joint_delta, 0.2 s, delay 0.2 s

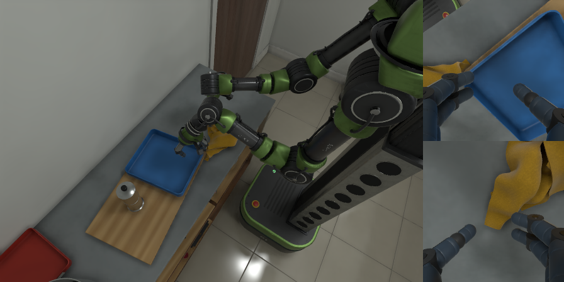R joints -38 31 61 -38 -106 -74, 545 63 83, 0 0 -100, -28 96 0, 44, tips 0 -31 145, 12 31 146, -12 30 146. L joints 9 -2 116 -28 -85 -138, 472 333 143, 0 0 -100, 56 83 0, 50, tips 0 34 145, 12 -33 146, -12 -33 147. Torso joints 655. Base. Camera 184 694 978, 26 -45 -85, -84 -55 4

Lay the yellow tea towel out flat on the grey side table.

R495578365534487621491t500503501i500496500m500497500 L500500501500500500501t500500500i500500500m500500500 B500500500
